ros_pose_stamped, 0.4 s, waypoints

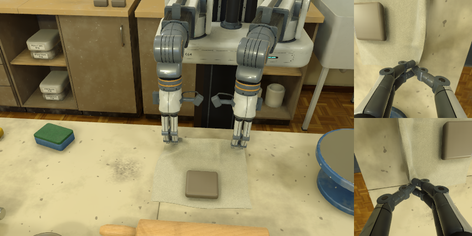R 587 -187 50, 15 4 -99, 99 -4 15, 0, tips 0 -5 145, 12 5 146, -12 4 146. L 593 -10 51, 16 -4 -99, -99 1 -16, 0, tips 0 7 146, 12 -3 147, -12 -3 147. Camera 1250 -124 606, -80 -6 -59, -8 100 0
right_pose: {position: {x: 0.5867, y: -0.1870, z: 0.0503}, orientation: {x: 0.716, y: 0.693, z: 0.067, w: 0.038}}
right_gripper: {position: 0.0000}
right_thumb: {thumb_x: 0.0000, thumb_y: -0.0046, thumb_z: 0.1453}
right_index: {index_x: 0.0115, index_y: 0.0051, index_z: 0.1462}
right_middle: {middle_x: -0.0115, middle_y: 0.0043, middle_z: 0.1458}
left_pose: {position: {x: 0.5931, y: -0.0101, z: 0.0508}, orientation: {x: -0.700, y: 0.709, z: -0.070, w: 0.042}}
left_gripper: {position: 0.0000}
left_thumb: {thumb_x: 0.0000, thumb_y: 0.0066, thumb_z: 0.1459}
left_index: {index_x: 0.0115, index_y: -0.0027, index_z: 0.1468}
left_middle: {middle_x: -0.0115, middle_y: -0.0032, middle_z: 0.1466}

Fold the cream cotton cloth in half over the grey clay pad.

right_pose: {position: {x: 0.6042, y: -0.1886, z: 0.0625}, orientation: {x: 0.717, y: 0.688, z: 0.097, w: 0.057}}
right_thumb: {thumb_x: 0.0000, thumb_y: 0.0196, thumb_z: 0.1303}
right_index: {index_x: 0.0115, index_y: -0.0135, index_z: 0.1365}
right_middle: {middle_x: -0.0115, middle_y: -0.0133, middle_z: 0.1366}
left_pose: {position: {x: 0.6108, y: -0.0094, z: 0.0632}, orientation: {x: -0.699, y: 0.706, z: -0.102, w: 0.060}}
left_thumb: {thumb_x: 0.0000, thumb_y: -0.0194, thumb_z: 0.1304}
left_index: {index_x: 0.0115, index_y: 0.0166, index_z: 0.1359}
left_middle: {middle_x: -0.0115, middle_y: 0.0160, middle_z: 0.1365}
